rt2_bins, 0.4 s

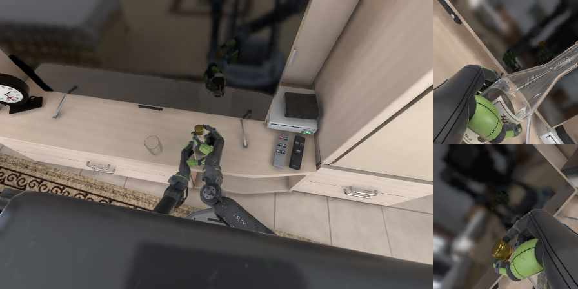R 431 130 237, 64 77 0, 77 -64 0, 16, tips 15 24 125, 15 68 126, 6 43 74, -10 40 67, -21 39 60. L 442 126 87, 67 -74 0, -74 -67 -2, 57, tips 15 -11 124, 21 -82 125, 4 -83 125, -13 -84 121, -28 -87 109. Camera 84 12 810, 47 8 -88, 17 -98 0

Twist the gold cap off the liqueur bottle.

0 128 128 128 128 128 128 255 134 167 106 136 91 105 128 128 124 129 128 125 128 128 125 128 128 128 128 128 128 144 128 128 128 128 128 128 128 128 128 128 128 128 128 128 128
